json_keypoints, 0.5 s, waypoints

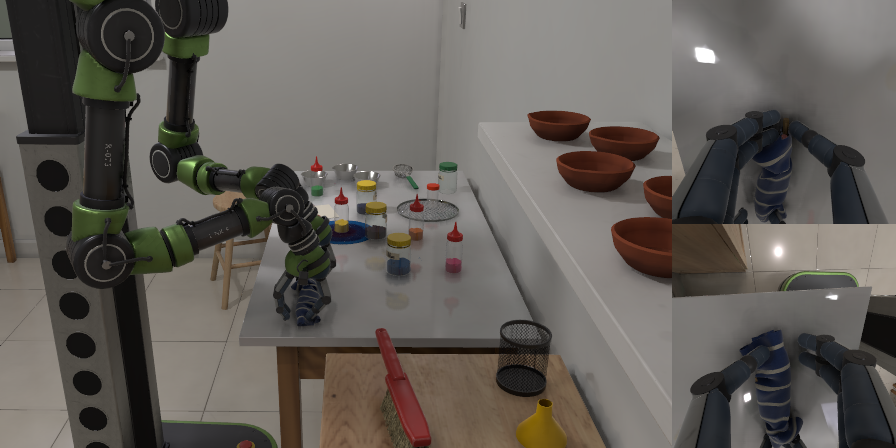R 332 -79 23, -19 -2 -98, -98 -8 19, 31, tips 0 -25 145, 12 23 147, -12 23 147. L 344 88 18, 0 1 -100, 100 8 0, 9, tips 0 14 145, 12 -13 147, -12 -12 147. Base. Camera 507 -1347 728, -7 93 -37, 100 7 -1
{"right": {"points": [355.0, -76.8, 140.7, 357.1, -76.7, 18.0, 307.2, -81.0, 27.8], "thumb": [0.0, -24.7, 145.5], "index": [11.5, 23.5, 146.6], "middle": [-11.5, 23.4, 146.9]}, "left": {"points": [344.2, 87.7, 137.8, 358.7, 89.5, 17.8, 329.5, 87.2, 17.8], "thumb": [0.0, 14.0, 145.4], "index": [11.5, -12.5, 146.8], "middle": [-11.5, -12.4, 146.7]}, "base": [0.0, 0.0, 0.000]}

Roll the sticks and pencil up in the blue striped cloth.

{"right": {"points": [355.4, -77.1, 138.6, 358.8, -76.8, 15.6, 305.3, -81.4, 26.2], "thumb": [0.0, -28.4, 146.5], "index": [11.5, 23.2, 146.5], "middle": [-11.5, 23.5, 146.8]}, "left": {"points": [344.4, 87.6, 137.7, 359.0, 89.4, 17.7, 329.4, 87.1, 17.7], "thumb": [0.0, 14.2, 145.5], "index": [11.5, -12.4, 146.9], "middle": [-11.5, -12.7, 146.1]}, "base": [0.0, -0.1, 0.000]}
